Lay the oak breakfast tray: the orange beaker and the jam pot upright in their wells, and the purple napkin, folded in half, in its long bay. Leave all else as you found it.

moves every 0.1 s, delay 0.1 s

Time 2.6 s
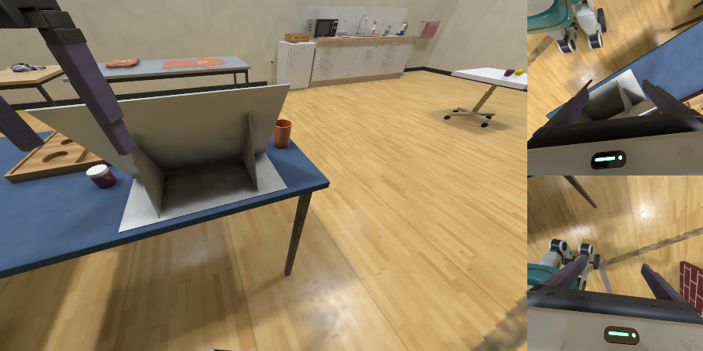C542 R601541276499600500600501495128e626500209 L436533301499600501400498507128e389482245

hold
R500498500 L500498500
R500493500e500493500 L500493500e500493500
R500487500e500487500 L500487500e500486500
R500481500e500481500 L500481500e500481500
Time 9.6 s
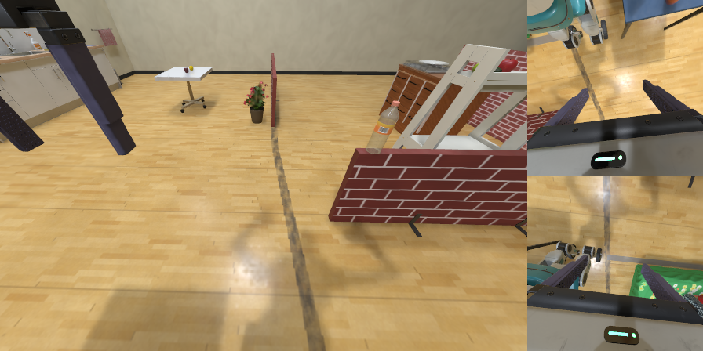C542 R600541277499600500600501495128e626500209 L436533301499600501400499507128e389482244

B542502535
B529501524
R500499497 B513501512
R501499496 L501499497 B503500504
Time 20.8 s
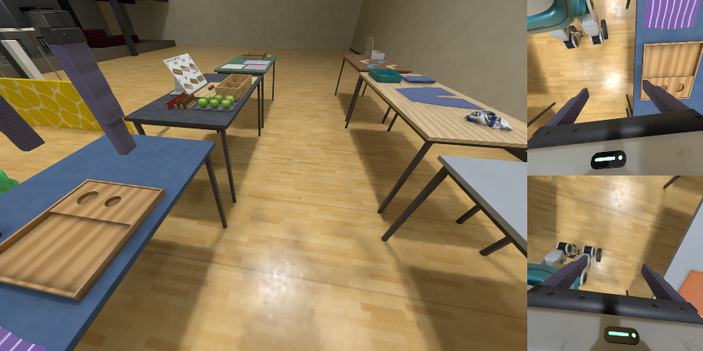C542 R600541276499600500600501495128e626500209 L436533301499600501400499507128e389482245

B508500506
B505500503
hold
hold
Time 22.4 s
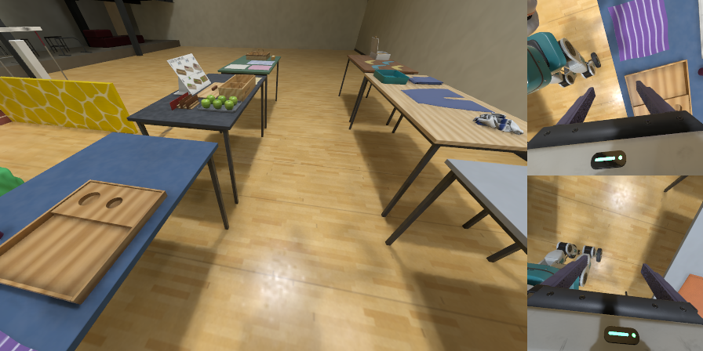C542 R601541276498600500600502495128e626500209 L399550272495599486405499532098e368507222

L455516466494508503500e519485450
L452517463494508503500e528478450
L451517462494508504500e531478456
L450517461494509505500e524490465
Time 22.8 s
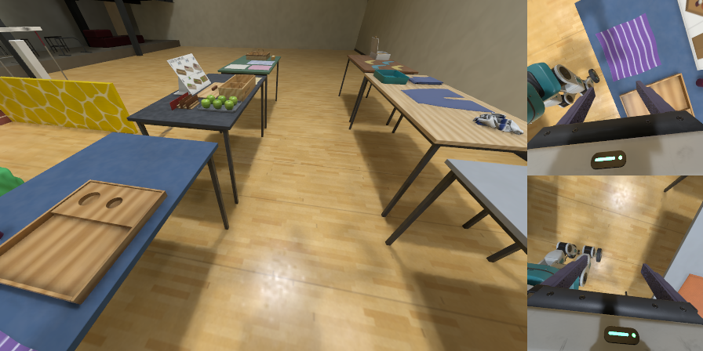C542 R600541276498600500600502495128e626500209 L380557257490597478410500543098e375503201

L450517461495509505500e515505469
L450518461495509504500e512510473
L451518461494509504500e510511476
L452517462494508505500e507514479
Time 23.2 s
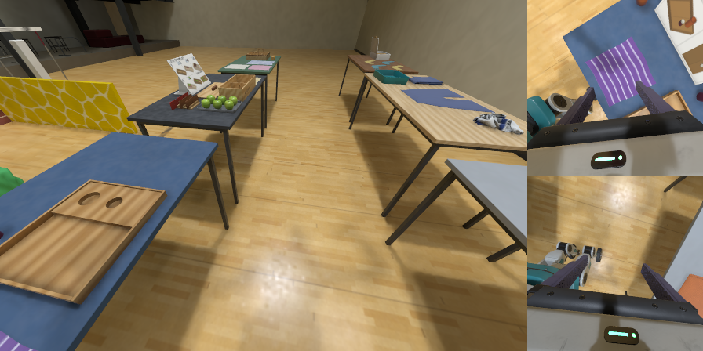C542 R600541276498600500600502495128e626500209 L358565241482595473416500555098e383503188

L452519463495508505500
L452520463495509505500
L452519462495509506500
L451518463495509506500
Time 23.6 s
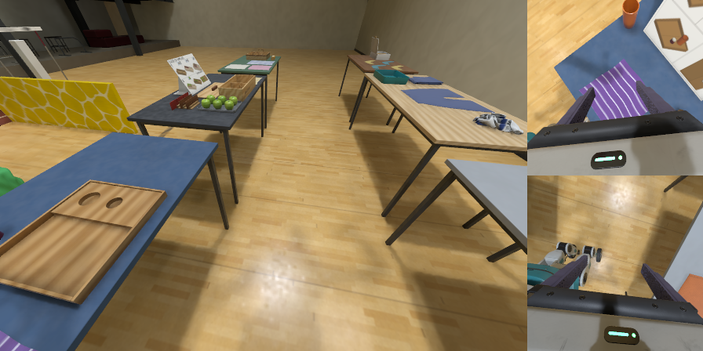C542 R601541276498600500600502495128e626500209 L338574225473591469424500565098e386508180

L450517463495509506500
L449516463496509506500
L449516462496509506500
L449517462496508506500e499515494
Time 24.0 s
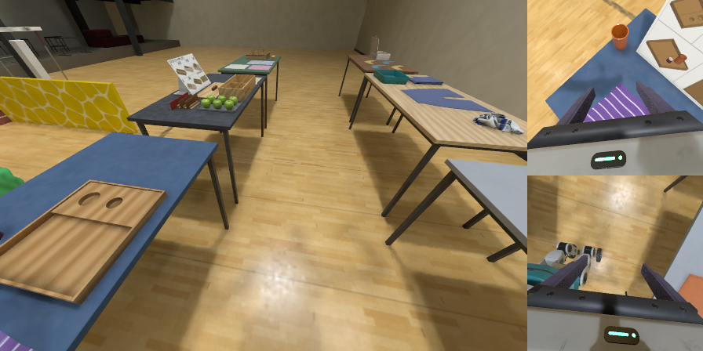C542 R600541276498600500600502495128e626500209 L314583208461586467435499576098e388512175

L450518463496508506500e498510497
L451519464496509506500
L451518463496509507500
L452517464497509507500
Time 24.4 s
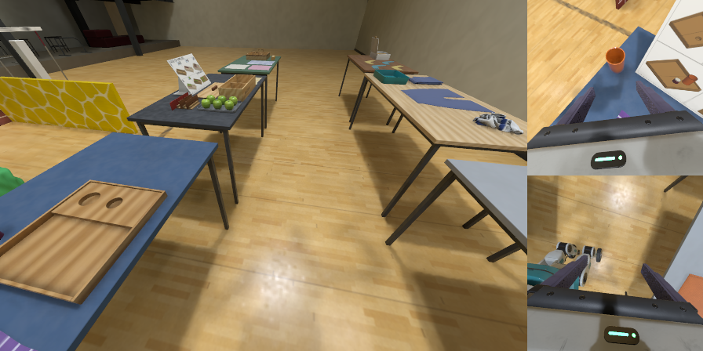C542 R600541276498600500600502495128e626500209 L295591194452582468444500583098e386516175

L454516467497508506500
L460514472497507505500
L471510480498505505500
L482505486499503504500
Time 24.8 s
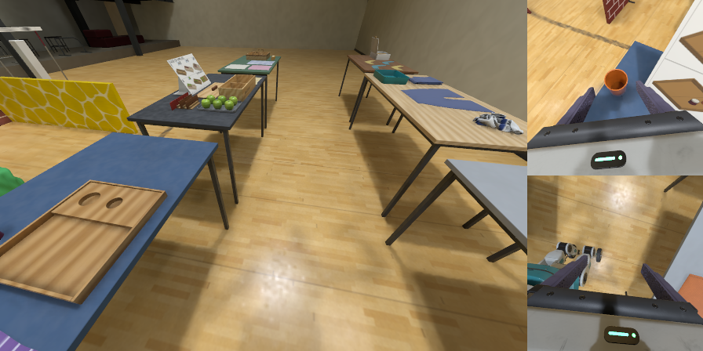C542 R601541276498600500600502495128e626500209 L277598182443577471454500589098e383524176

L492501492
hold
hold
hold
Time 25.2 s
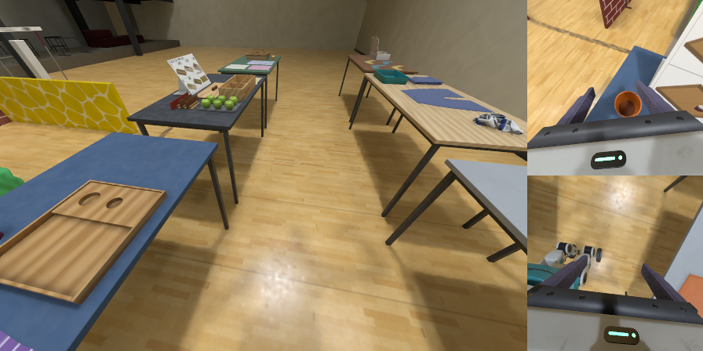C542 R600541276498600500600502495128e626500209 L274599180441575472456499590098e382527176

hold
hold
L507500510
L515501520
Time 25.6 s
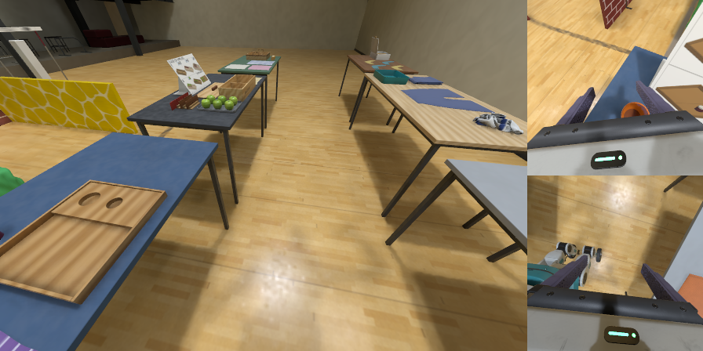C542 R601541276499600500600501495128e626500209 L275599181441575472456499590098e382526176

L516509526e500500500
L512520524e496507503
L500530513e490514508
L488533498e488519510
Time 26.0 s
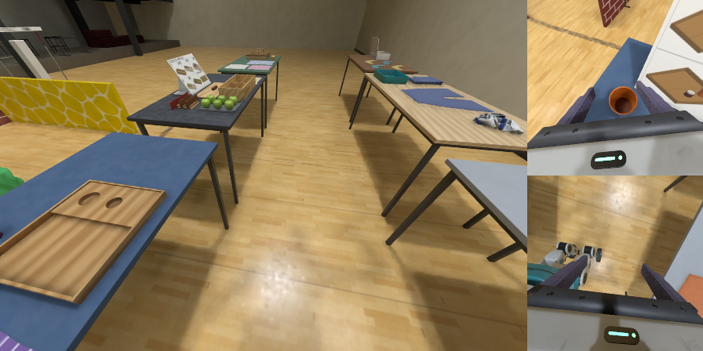C542 R600541276499600500600501495128e626500209 L280604190440575472456499590098e382526176

L486528493e489517510
L490519495e493513507
L496509498
L499503499
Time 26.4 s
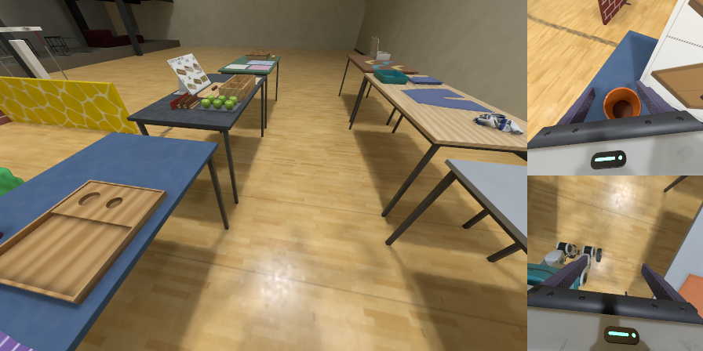C542 R600541276498600500600502495128e626500209 L275615188441575472456499590098e377534181

L500500499
L500500500499500500460
L500500500499500500460
L500500500500500500460
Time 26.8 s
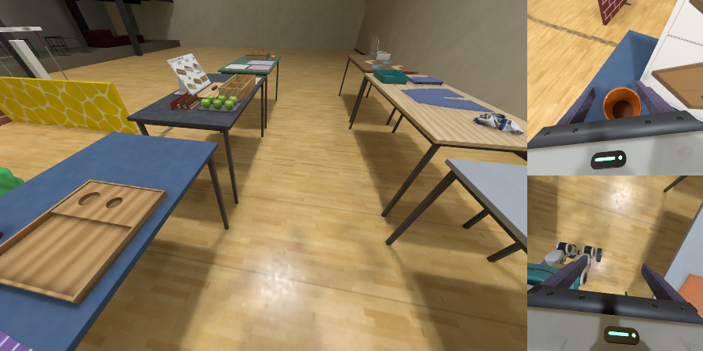C542 R600541276499600500600501495128e626500209 L275615188441575471456500590098e377534181

L500500499500500500460
L501501498500500500460
L500501498500500500490
L500499498500500500490
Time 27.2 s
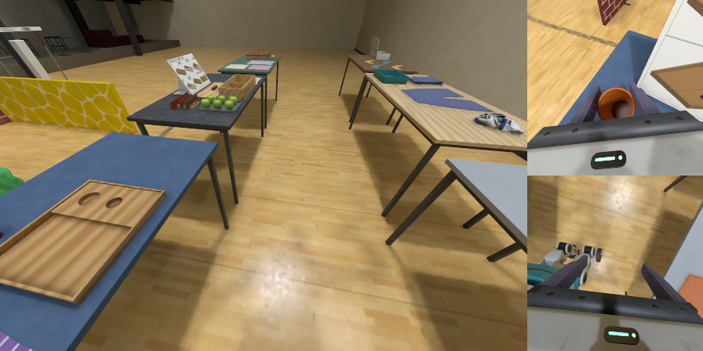C542 R600541276499600500600501495128e626500209 L275615188440575472456499590068e377534181

L500492498499500500490
L500481499
L501470501
L501465502
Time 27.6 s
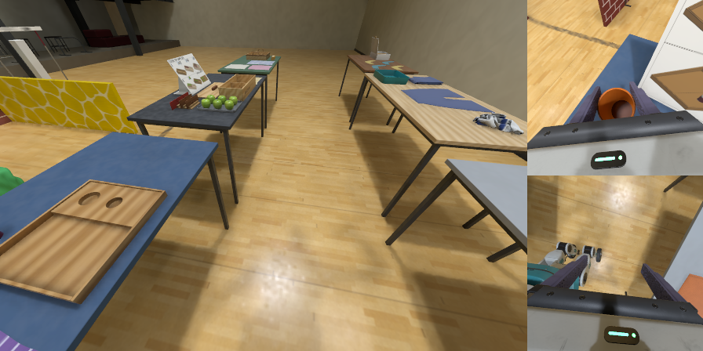C542 R600541276499600500600501495128e626500209 L275607188440575471456500590068e378529180

L501469500
L500477500e504494496
L500487500e502499497
Le501499499
